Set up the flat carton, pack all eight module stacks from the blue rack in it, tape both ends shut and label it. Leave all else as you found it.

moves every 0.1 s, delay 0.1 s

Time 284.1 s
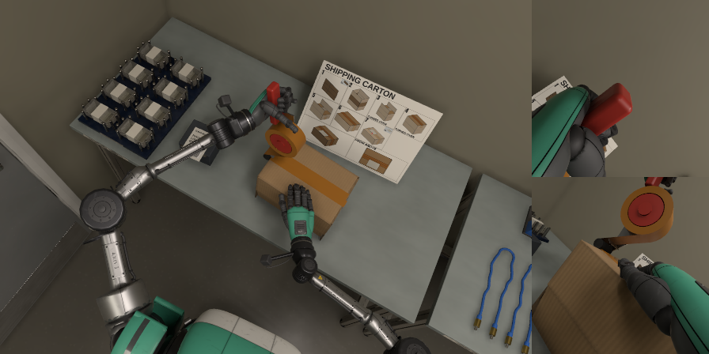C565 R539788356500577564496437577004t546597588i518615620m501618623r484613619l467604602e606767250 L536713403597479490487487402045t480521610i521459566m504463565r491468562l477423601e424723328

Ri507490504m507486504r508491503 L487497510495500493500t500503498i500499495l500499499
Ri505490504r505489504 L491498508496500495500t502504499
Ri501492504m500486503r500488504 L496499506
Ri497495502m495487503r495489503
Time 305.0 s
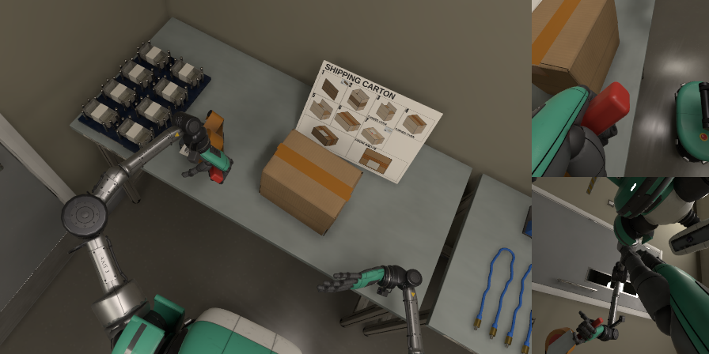C565 R570785316424505565436474428029t555604574i526643597m504653602r482645597l461620589e611779222 L479774367475589461404472497054t491530608i520459565m504463565r492468563l474416590e414722324

R510503495509491497500 L496519491510513511500
R507502497506494498500 L496519491510513511500
R503500499503497498500 L495519492510513511500t490495500i500498498e499504501
R501500499501499499500 L494520491510513511500
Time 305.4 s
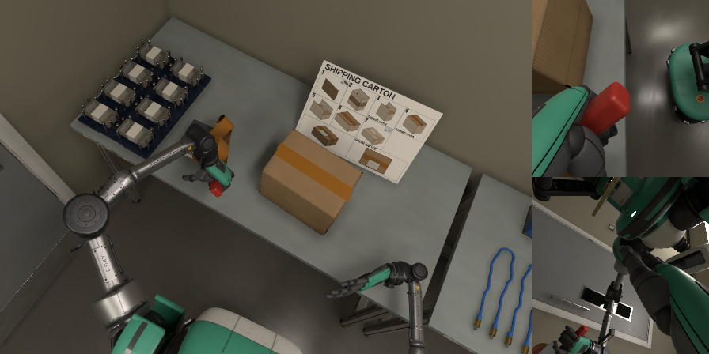C565 R573786314418500557444485419029t555604574i526643597m504653602r482645597l461620588e610779228 L476783364455587478411457510054t491530608i520459565m504463565r492468563l474416590e415723324

L494521491511512510500t490494500
L494521491511513510500t490494498
R500499500 L493521492510513511500t491494497i501498497
L493522493510513511500t494497498e499508502
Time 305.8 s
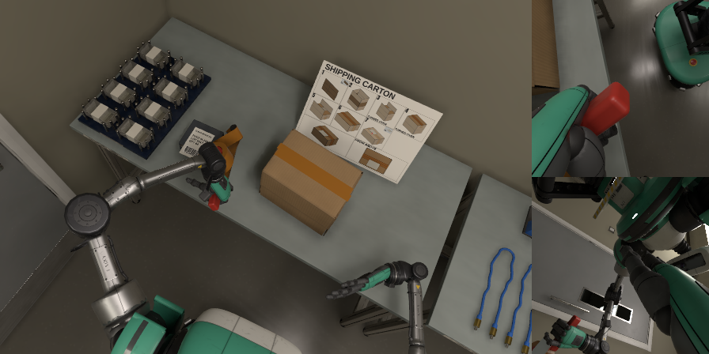C565 R573786314417500556444486418029t555604574i526643597m504653602r482645597l461620588e610779228 L473792361440580498421442520046t477522607i520459565m504463565r491468563l474416590e415724325

L491523493510512511500
L489524493510511511500
L487525494510511512500e499511503
L486526495510511512500e497517503
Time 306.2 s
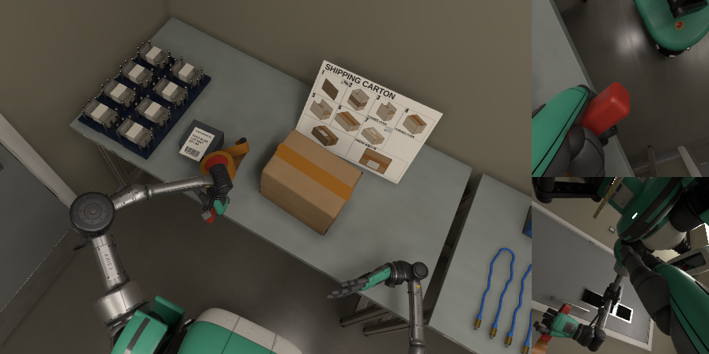C565 R573786314417500556444486418029t555604574i526643597m504653602r482645597l461621588e610779228 L468802359429568518437427524044t473520606i521459565m504463565r491468563l474416590e416727326

L484525496511511511500e496519501
L483525497510511511500e494520501
L486518499509509509500
L488515498507507506500e495513499
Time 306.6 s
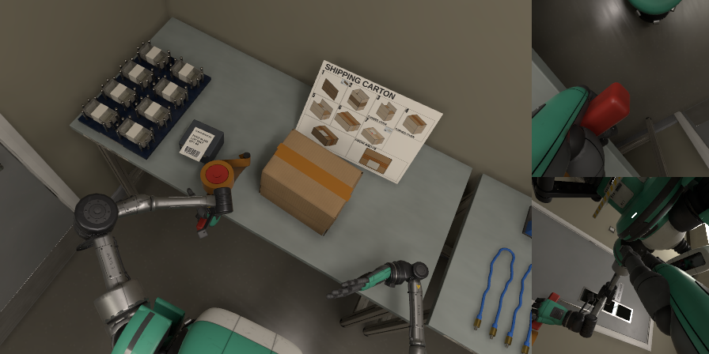C565 R573786314418500557444486418029t555604574i526643597m504653602r482645597l460621588e610779228 L461813359423551537454414523044t473520606i521459565m504463565r491468563l474416590e415734327

L494506499505504502500
L497502498502501500500
L500500499
hold
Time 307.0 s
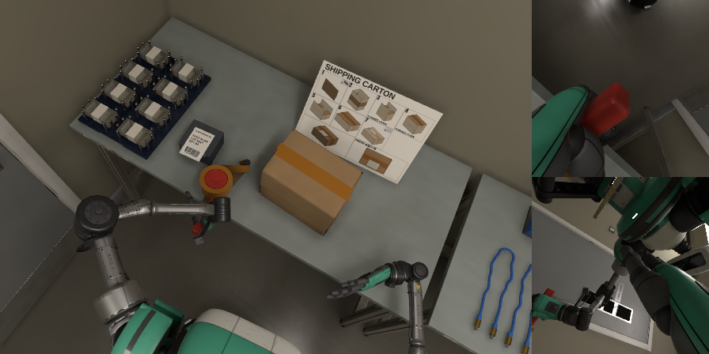C565 R573786314417500556444486418029t555604574i526643597m504653602r482645597l460621588e609778228 L459815359422546543460411522044t473520606i521459565m504463565r491468563l474416590e415738327

L501498501502500498500
Rl500502497
L500500499503500498500
L500505499
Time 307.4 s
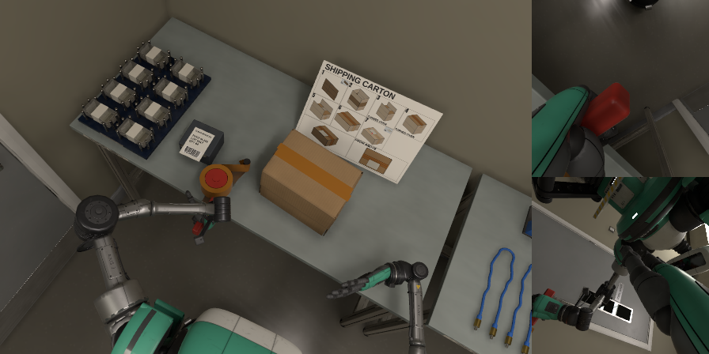C565 R573786314417500556444486418029t555604574i526643597m504653602r482645597l461621588e609778228 L459815359422546543459411521044t473520606i521459565m504463565r491468563l474416590e415738327

L500509500503501498500
L500511501
L500512501503501499500e500511501
L500514501504501499500
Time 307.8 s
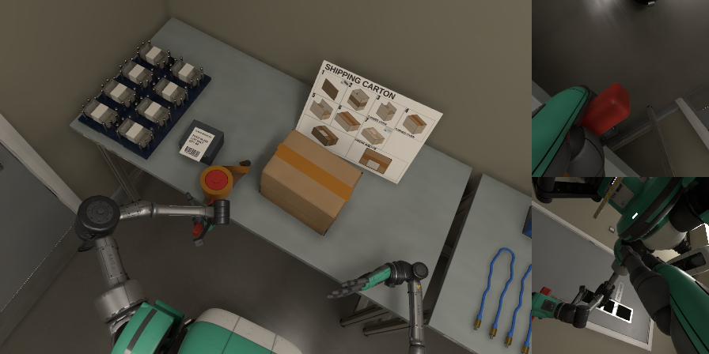C565 R573786314418500557444486418029t555604574i526643597m504653602r482645597l461621588e609778228 L459819360423546544459411520044t473520606i521459565m504463565r491468563l474416590e415739328

L500514502
L500513502504501498500
L500513501
L500510501503501499500
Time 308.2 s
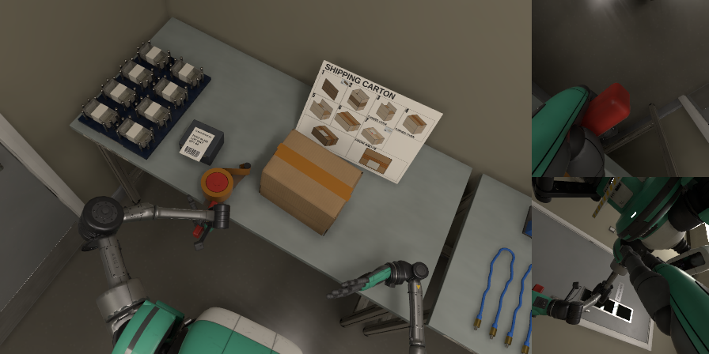C565 R573786314418500557444486418029t555604574i526643597m504653602r482645597l461621588e610779228 L459826361423544547459410517044t473520606i521459565m504463565r491468563l474416590e416743329

L500506500
hold
hold
hold
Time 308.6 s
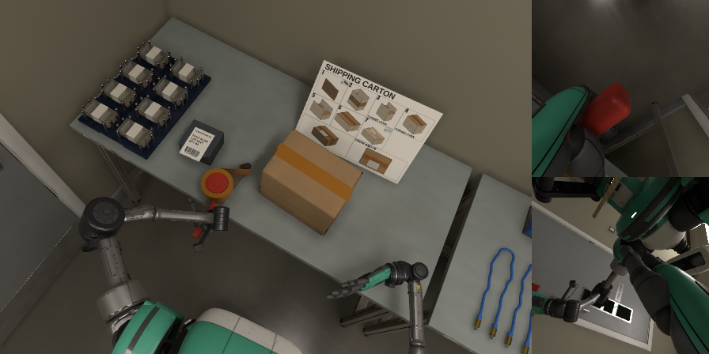C565 R573786314418500557444486418029t555604574i526643597m504653602r482645597l461621588e610779228 L459828361424544548458411516044t473520606i521459565m504463565r492468562l474416590e416744329

hold
L499501500499501502500t503503501i500499499m500500499r500500498
Lt501500500i500500499m500500499r500500499
Lt499501499i500499500m500499500r500499500l500499500
L500501500501500501500i500499500m500499501r500499501l500498500
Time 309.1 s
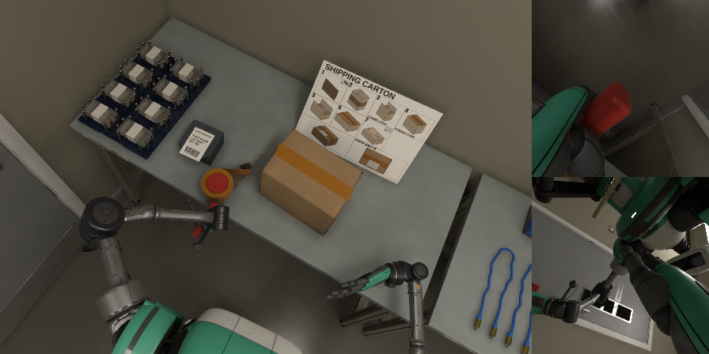C565 R573786314418500557444486418029t555604574i526643597m504653602r482645597l461621588e610779228 L459828361424545548458411517041t476518609i521459566m504463566r492468563l474416590e416744329

Li500499500m500498501r499498501l501498500
Lt502501500i500500503m500499504r499498504l501497501
Lt521499510i500492537m500488536r497482539l501492512
Lt534495514i501457557m500455555r496454554l500484512
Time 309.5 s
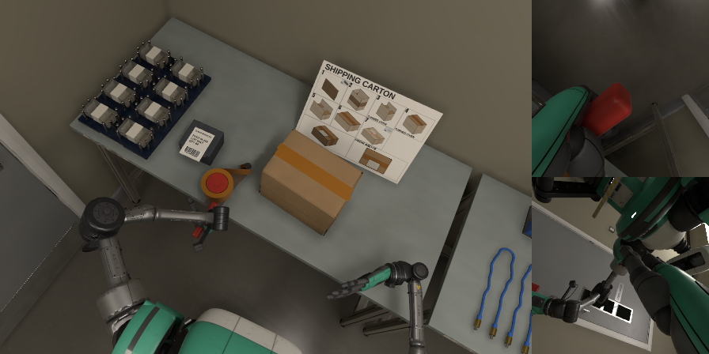C565 R573786314417500557444486418029t555604574i526643597m504653602r482645597l461621588e610779228 L459828361424544548458411517043t474519607i521459567m505462567r491467565l474414590e416744329

Lt534490514i500447550m499451548r497450546l498484508
L499500499t534489509m499458522r499457521l497491502
Lt525490505i500479503m501476505r500473504l499501502
Lt519493502i500489500m500485501r500482501l500504503
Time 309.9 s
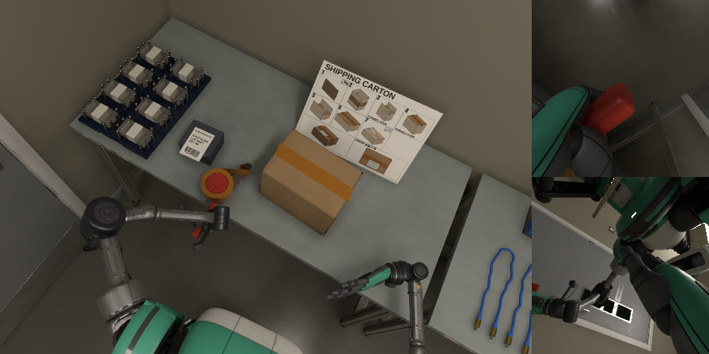C565 R573786314418500557444486418029t555604574i526643597m504653602r482645597l461621588e610779228 L459828361424544548459410517083t513512623i521412626m504416624r488418621l473395601e416744329

Lt508496501i500492500m500489501r500488499
Lt502499500
Lt497502500r500497500l499500500
Lt495503500i500499500m500499500
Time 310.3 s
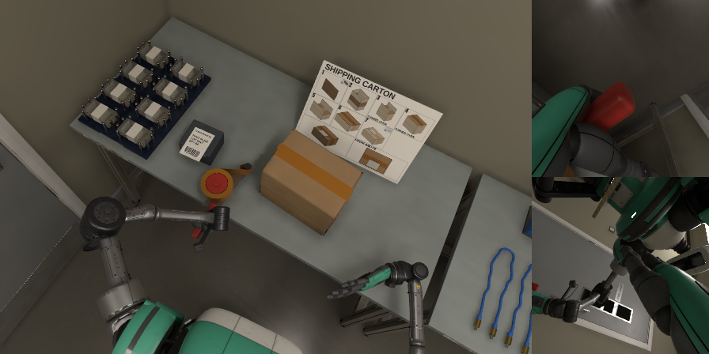C565 R573786314418500557444486418029t555604574i526643597m504653602r482645597l461621588e610779228 L459828361424544548459410517092t530506625i521400626m504400626r488400621l473400605e416744329

Lt489497501m500501500r500504500l499501501
Lt489491502i500501500m500502500
Lt492488503i500503501m500503500
L501499500t496493501i500501500m500501500r500501500
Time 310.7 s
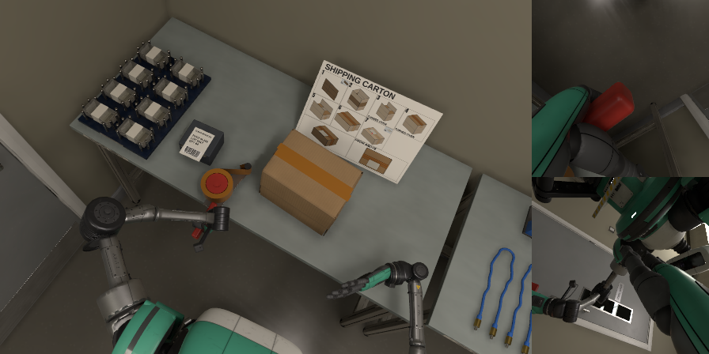C565 R573786314418500557444486418029t555604574i526643597m504653602r482645597l461621587e610779228 L459828361424544548459410517090t520505625i521400626m504400626r488402622l472401605e416744329

L503497500t498502499i500496499m500497500r500496500l500497499
Rl499500500 L507493498t498510498i500492498m500493500r500492500l500495497
L510490495t499511497i500491497m500493499r500491500
Rl500500499 L516488490t500510497i500494498l501497498
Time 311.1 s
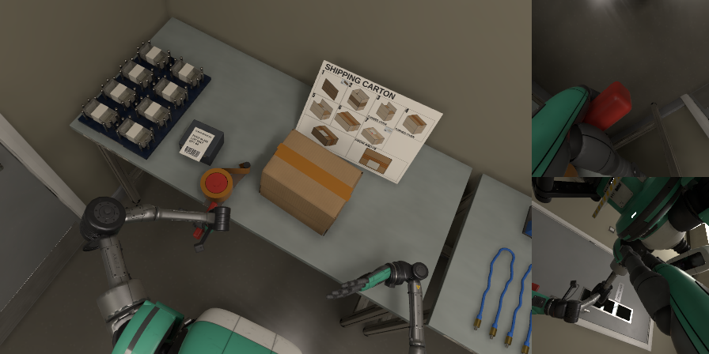C565 R573786314418500557444486418029t555604574i526643597m504653602r482645597l461621587e610779228 L460827360424544548459410517090t516504625i521400626m504399626r488399622l472400604e417744329

Rl500502498 L522487486t500505499m500498500l500496498
Rl500500499 L527486483
Rl500500499 L527484483
Rl500500499 L523483486499502500500
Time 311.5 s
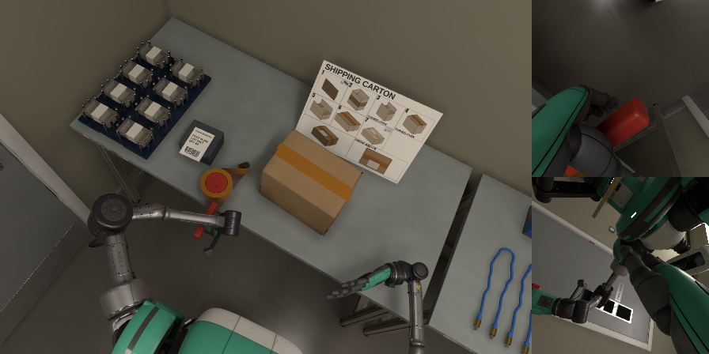C565 R573786314418500557444486418029t555604574i526643597m504653602r482645597l460621588e610779228 L467822356424544548459410517096t515513623i521397625m504394625r488393621l473398604e422742331

Rl499503496 L516483490499506500500
Rl499504495 L510485493499512500500
L506487497498516499500
L504488501498518499500
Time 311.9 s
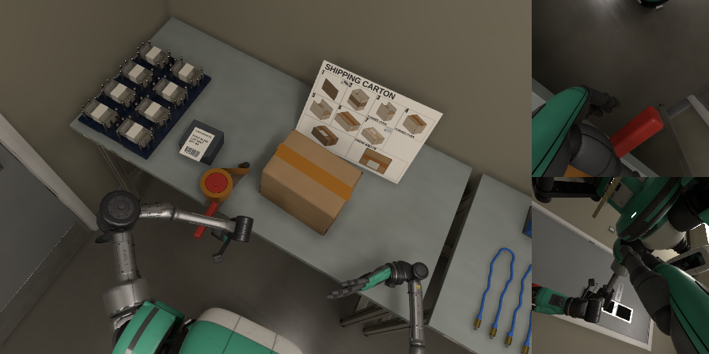C565 R573786314417500557444486418029t555604574i526643597m504653602r482645597l460620589e610779228 L476815351429544554461410521096t515513623i521396625m504394625r488393621l472396602e426740332

L504489504498519499500
L503489506498519499500
L503488507497519499500e486492493
L503488506497519499500
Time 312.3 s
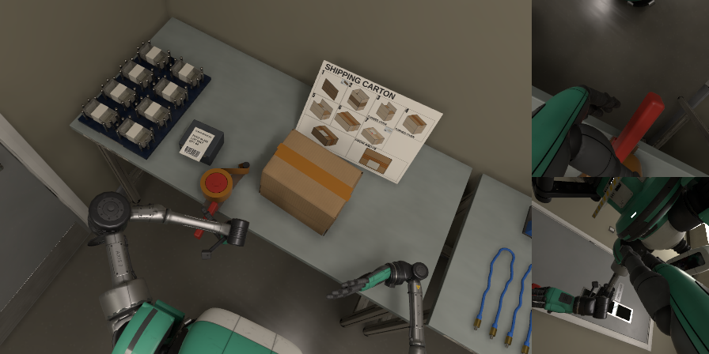C565 R573786314417500557444486418029t555604574i526643597m504653602r482645597l460621588e610779228 L479810352446547570467412534096t515513623i521396625m504394625r488393621l472396602e421738330

L503488506498518499500
L503490505498518499500
L503488506499519499500
L502489506499519499500
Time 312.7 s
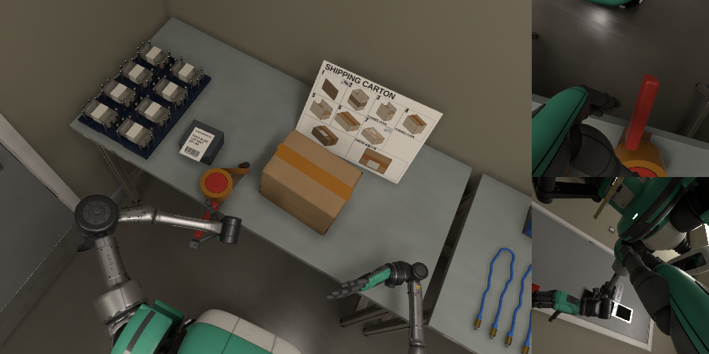C565 R573786314417500556444486418029t555604574i526643597m504653602r482645597l460621588e609778228 L480806355464550579475414543096t515513623i521396625m504394625r488393621l472396602e415736327

L501490505499519499500
L501490505499519500500
L502490505499519500500
L502490506499519500500
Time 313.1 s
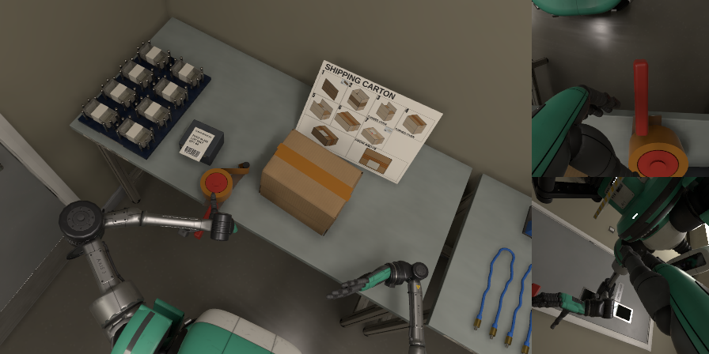C565 R573786314417500556444486418029t555604574i526643597m504653602r482645597l460621588e609778228 L482802358491552585488415551096t515513623i521396625m504394625r488393621l472396602e408736323

L502490506499519499500
L501490505500519499500
L501490505500519499500
L501491505501519499500
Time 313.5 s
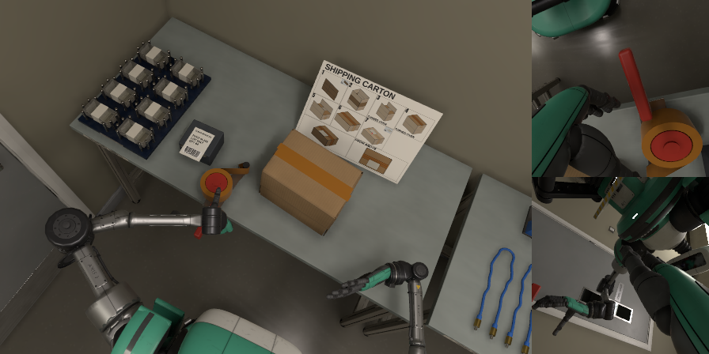C565 R573786314417500557444486418029t555604574i526643597m504653602r482645597l460621588e609778228 L484798360511553584500415553096t515513623i521396625m504394625r488393621l472396602e401737319

L501491506502519500500
L501490505502519500500
L501490505502519499500
L500491504502519499500
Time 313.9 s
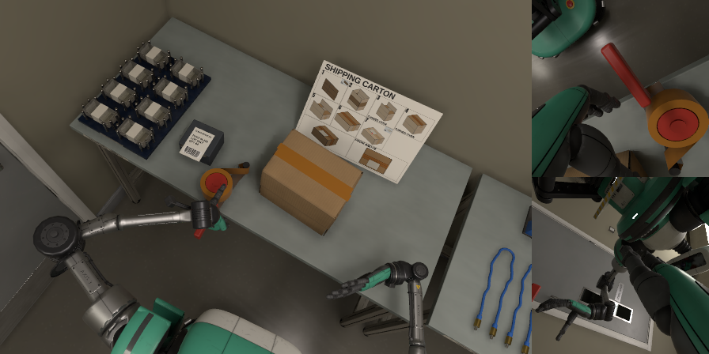C565 R573786314417500557444486418029t555604574i526643597m504653602r482645597l460621588e609778228 L485794362534552579514415550096t515513623i521396625m504394625r488393621l472396602e396738314

L500492505502519499500
L500492505502519499500
L500492505502519499500
L499494504502515500500
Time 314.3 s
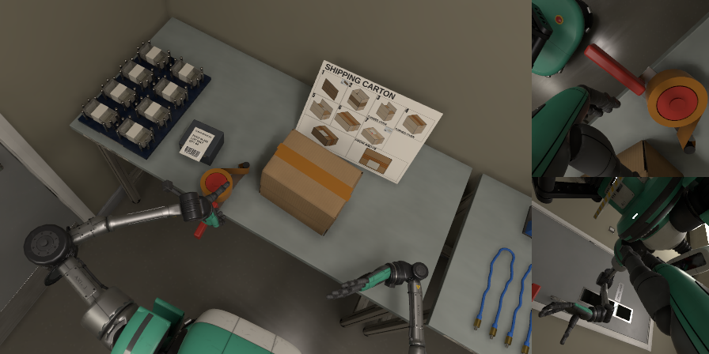C565 R573786314417500557444486418029t555604574i526643597m504653602r482645597l460621588e609778228 L486790363555549568525413542096t515513623i521396625m504394625r488393621l472396602e392740310

L500497502501508500500
hold
Rl501500500
Rl501500500
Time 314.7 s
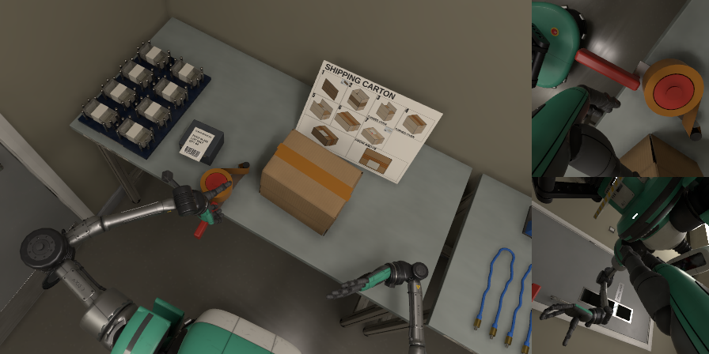C565 R573786314417500557444486418029t555604574i526643597m504653602r482645597l460621587e609778228 L487788364566547558532412536096t515513623i521396625m504394625r488393621l472396602e390741308

L499498500501504499500
Rl499500500 L499496502503511499500
Rl499503496 L499494504504516498500
L500493504504518498500
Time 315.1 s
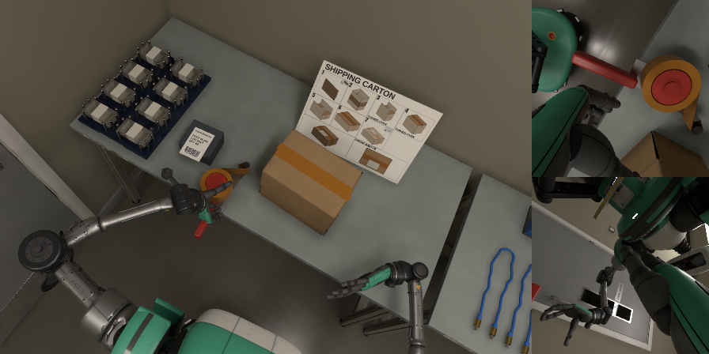C565 R573786314417500557444486418029t555604574i526643597m504653602r482645597l461620589e609778228 L487788364571546554533411532096t515513623i521396625m504394625r488393621l472396602e390741307

L500492504504519498500
L500493504504519498500
L500494504505519498500
L500494503505519498500
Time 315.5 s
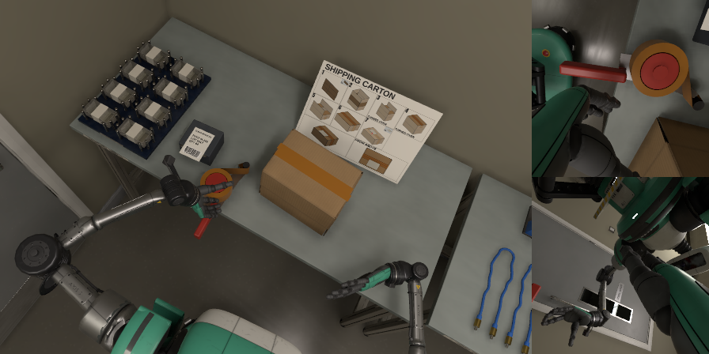C565 R573786314418500557444486418029t555604574i526643597m504653602r482645597l461621588e609778228 L487784366585541533538409515096t515513623i521396625m504394625r488393621l472396602e388742305

L499494503505518498500
L499494503505518497500
L500495503505518497500
L500495503505518497500
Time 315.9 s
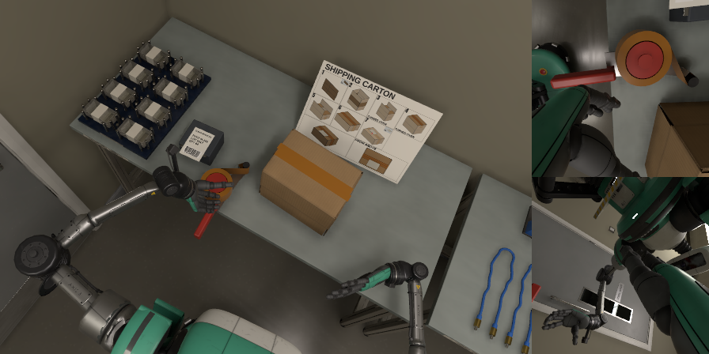C565 R573786314418500557444486418029t555604574i526643597m504653602r482645597l461621588e609778228 L488782366593536512536407499096t515513623i521396625m504394625r488393621l472396602e388742305

L500495502505518497500
L500496502505518496500
L500496502505518496500
L500495503506518496500
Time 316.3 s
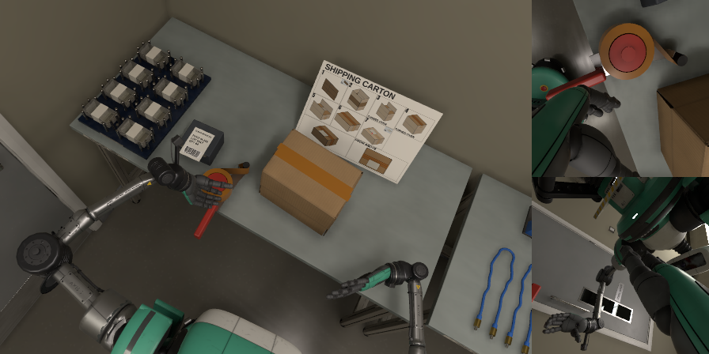C565 R573786314418500557444486418029t555604574i526643597m504653602r482645597l461621588e609778228 L488780366595531490529406484096t515513623i521396625m504394625r488393621l472396602e389742306

L500495503506518496500
Re501500500 L501496502506518496500e507494508
L502496501505518496500
L502495502506518495500
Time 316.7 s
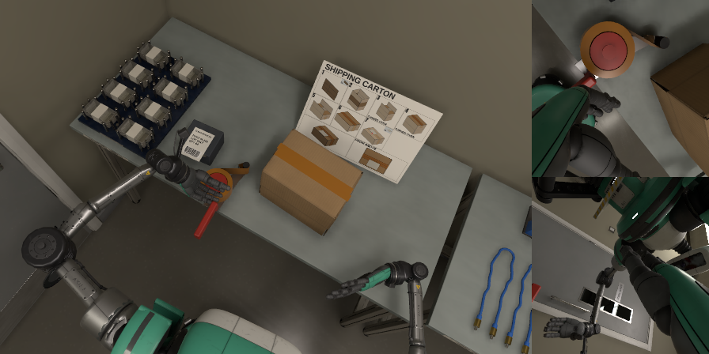C565 R573786314418500557444486418029t555604574i526643597m504653602r482645597l461621588e609778228 L488778366591527468517406470096t515513623i521396625m504394625r488393621l472396602e391741309

L502496501506518495500
L502496501506517495500
L502496501505517494500
L503496500505518494500
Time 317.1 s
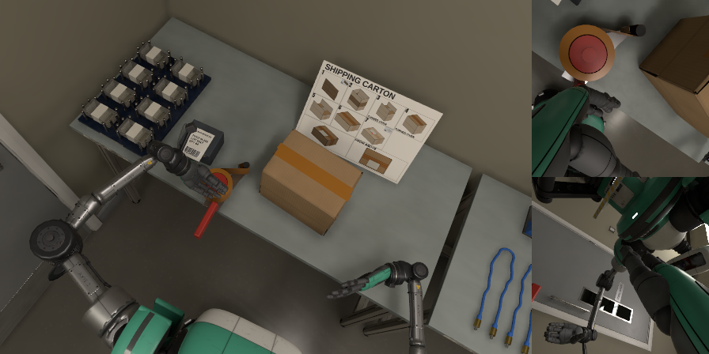C565 R573786314418500557444486418029t555604574i526643597m504653602r482645597l461621588e610778228 L488776366582524448502408460096t515513623i521396625m504394625r488393621l472396602e395740313

L503497500505518495500
L503497500506517495500
L502496500506517494500
L501496500506517494500
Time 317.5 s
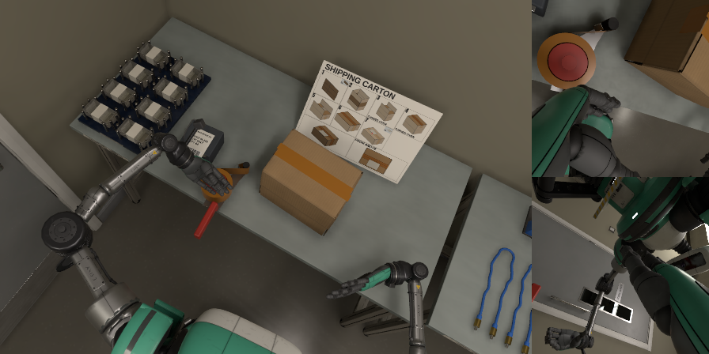C565 R573786314418500557444486418029t555604574i526643597m504653602r482645597l461621588e610778228 L489775366569523431484412455096t515513623i521396625m504394625r488393621l472396602e400739318

L502495501505517494500e516496512
L502496501505517494500
L502496501506517494500
L501497500506517494500
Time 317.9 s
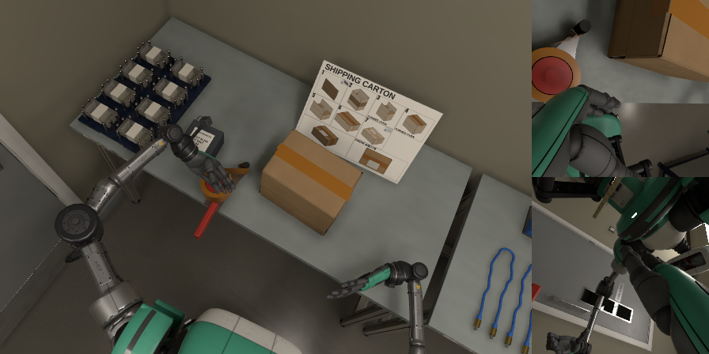C565 R573786314418500557444486418029t555604574i526643597m504653602r482645597l461621588e610779228 L489773365552523418465418455096t515513623i521396625m504394625r488393621l472396602e406738323

L501496500505517494500
L502496500505517494500
L502496500505516495500
L501498500504512496500
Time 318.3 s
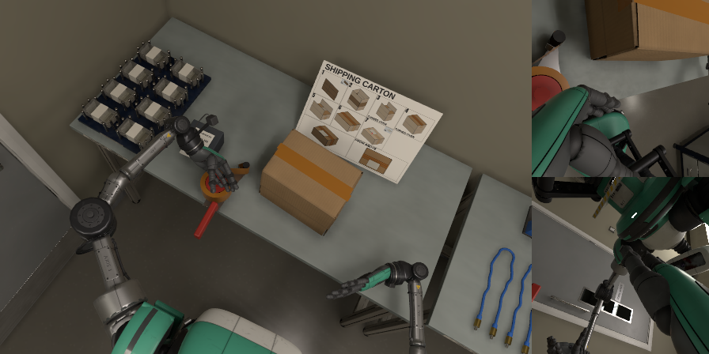C565 R573786314418500557444486418029t555604574i526643597m504653602r482645597l461621588e610779228 L489772365532527409447425459096t515513623i521396625m504394625r488393621l472396602e414739327

L501498500502508497500
hold
Rl500499500 L500499499
hold
